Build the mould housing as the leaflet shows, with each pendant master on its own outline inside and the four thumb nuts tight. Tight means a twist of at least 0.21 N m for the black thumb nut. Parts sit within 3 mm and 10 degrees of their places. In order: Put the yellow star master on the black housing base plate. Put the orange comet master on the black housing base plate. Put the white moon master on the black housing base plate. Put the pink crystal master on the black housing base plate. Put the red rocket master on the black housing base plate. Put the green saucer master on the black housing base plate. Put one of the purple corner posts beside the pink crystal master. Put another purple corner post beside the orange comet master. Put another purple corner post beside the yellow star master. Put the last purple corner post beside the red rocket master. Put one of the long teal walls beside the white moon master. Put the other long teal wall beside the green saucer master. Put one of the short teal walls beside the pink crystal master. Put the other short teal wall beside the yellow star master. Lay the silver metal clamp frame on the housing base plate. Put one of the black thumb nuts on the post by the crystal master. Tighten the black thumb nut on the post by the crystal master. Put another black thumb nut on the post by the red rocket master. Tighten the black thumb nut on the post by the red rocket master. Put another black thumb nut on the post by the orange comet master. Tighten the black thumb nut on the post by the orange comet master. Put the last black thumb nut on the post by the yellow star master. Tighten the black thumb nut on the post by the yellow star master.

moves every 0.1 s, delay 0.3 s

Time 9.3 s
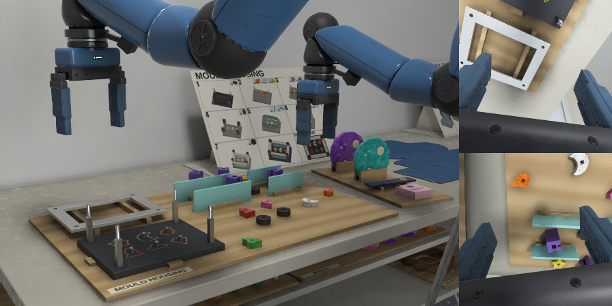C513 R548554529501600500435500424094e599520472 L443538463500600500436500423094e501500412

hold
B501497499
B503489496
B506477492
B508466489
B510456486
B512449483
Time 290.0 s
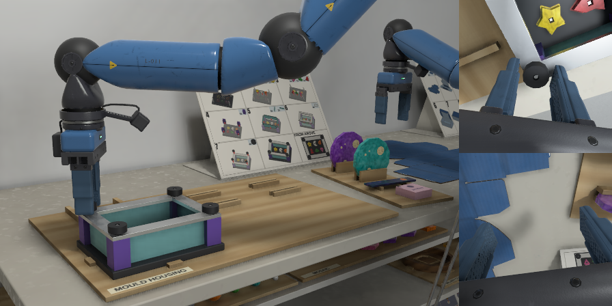C513 R610554601501600500423500436094e651520537 L444568450500600500513500401036e523503448

hold
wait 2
L500500500500523500500
L500500500500547500500
L500500500500555500500
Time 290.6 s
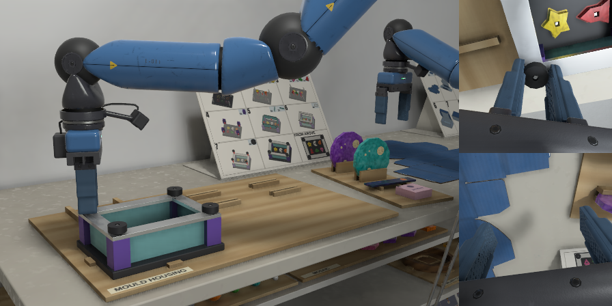C513 R610554601501600500423500436094e651520537 L444568450500600500521500402026e523503448

L500500500501555500500
L500500500501555500500
L500500500500555500500
L500500500500555500500
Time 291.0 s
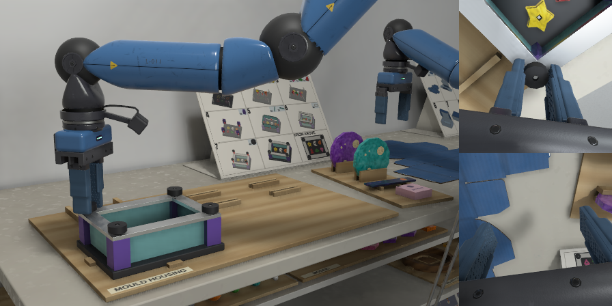C513 R610554601501600500423500436094e651520537 L444568450500600500466500406026e524503448

L500500500500555500500
L500500500500556500500
L500500500500554500500
L500500500500549500500
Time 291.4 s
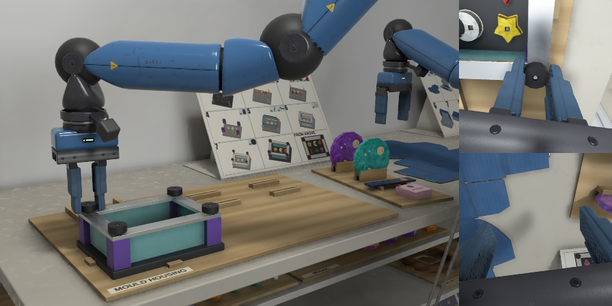C513 R610554601501600500423500436094e651520537 L444568450500600500408500462026e524503448

L500500500500542500500
L500501500500534500500
L500501500500528500500
L500501500500521500500
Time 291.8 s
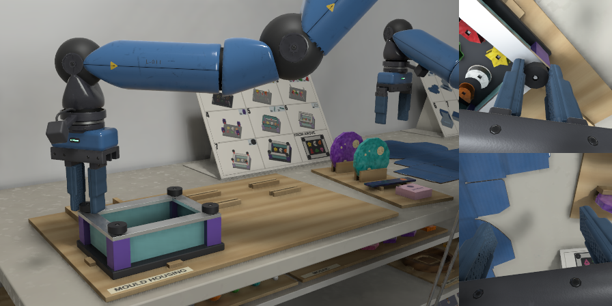C513 R610554601501600500423500436094e651520537 L444568450500600500408500540026e524503448

L500501500500515500500
L500500500500509500500
hold
hold
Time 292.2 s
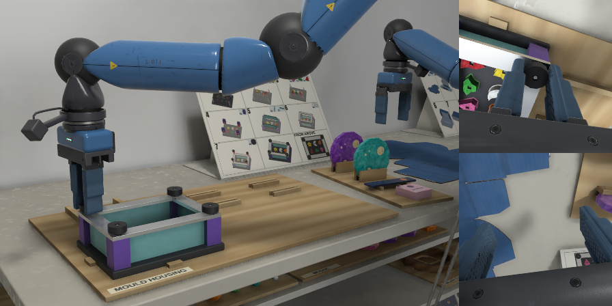C513 R610554601501600500423500436094e651520537 L444568451500600500433500574026e523503448

L500500500500501500514
L500500500500501500510
hold
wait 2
L500500500
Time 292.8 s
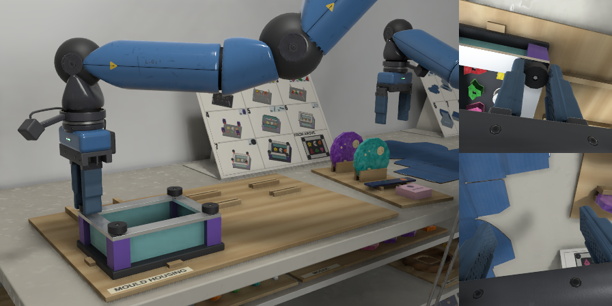C513 R610554601501600500423500436094e651520537 L444568451500600500438500579026e523503448

L500499500
L500494500
L500488500500500500540
L501481500500499500540
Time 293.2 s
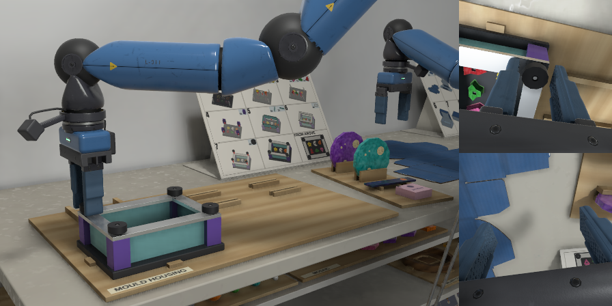C513 R610554601501600500423500436094e651520537 L444568451500600500439500579036e523503448

L503477502500498500540
L509484512500492500540
L515494524500484500536
L523499538500475499500
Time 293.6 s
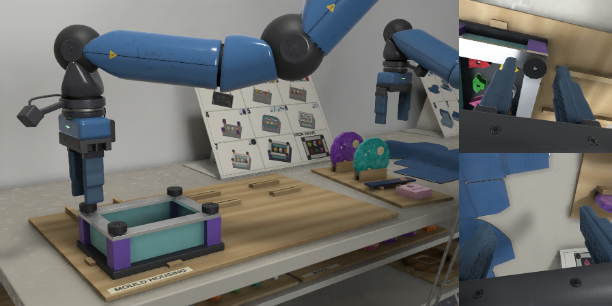C513 R610554601501600500423500436094e651520537 L444562451500600500438500579050e524503448

L530499548500469499500
L533500552500466500500
L534500553500465500500
L534500553500465500500
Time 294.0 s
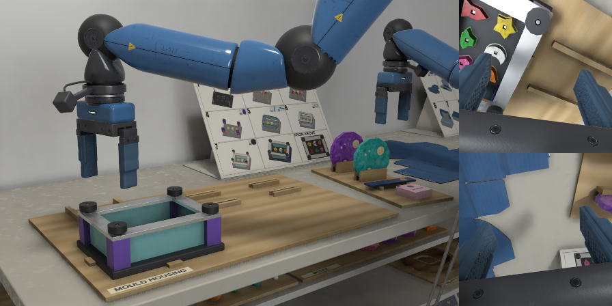C513 R610554601501600500423500436094e651520537 L451559464500600500418500557093e529507452

L533500552501465500500
L530500547501468499500
L526500540501473499500
L517500526500482500500
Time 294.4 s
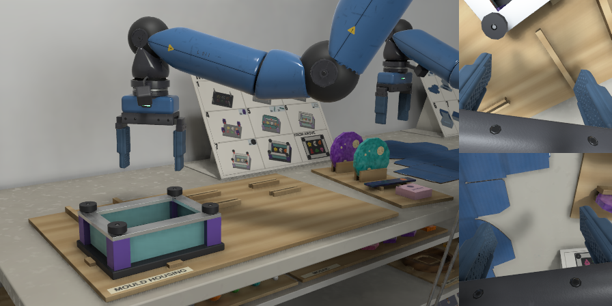C513 R610554601501600500423500436094e651520537 L466559487499600499400499508093e540513459

L508500513500491500500
L502500505501496499500
hold
hold
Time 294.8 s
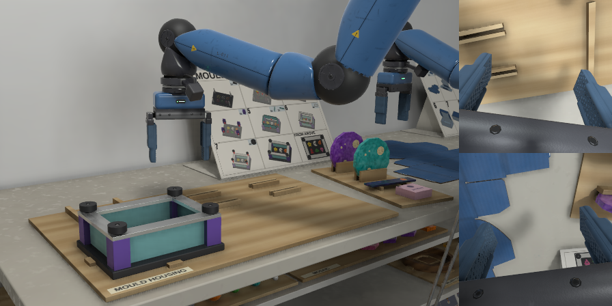C513 R610555602501600500423500436094e651520537 L476559502499600499404499473093e546514465

hold
hold
hold
hold
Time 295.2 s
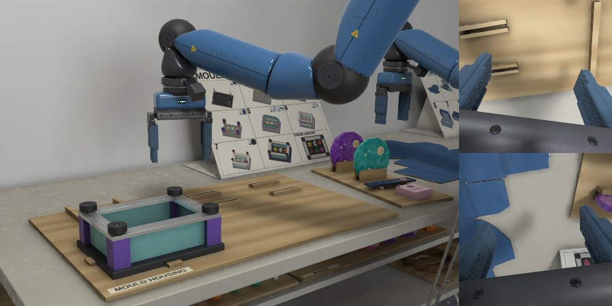C513 R610554601501600500423500436094e651520537 L476559502500600500404500471093e545514465

hold
hold
hold
hold
hold
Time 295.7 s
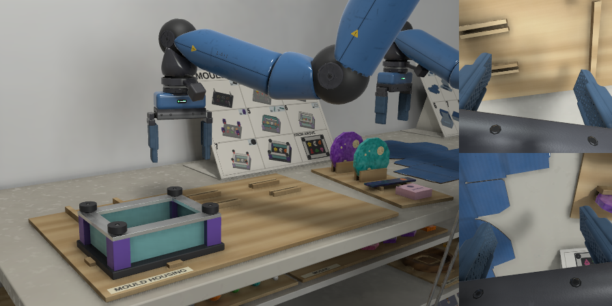C513 R610554601501600500423500436094e651520537 L476559502500600500404500471093e545514465

hold
hold
hold
hold
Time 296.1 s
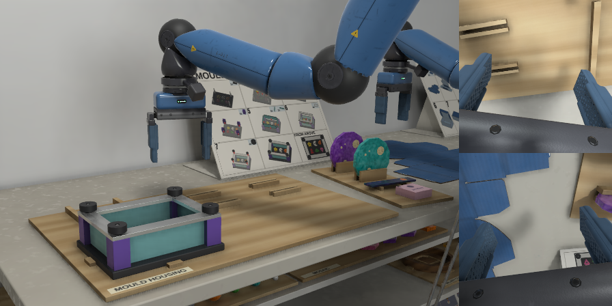C513 R610554601501600500423500436094e651520537 L476559502500600500404500472093e545514465

done
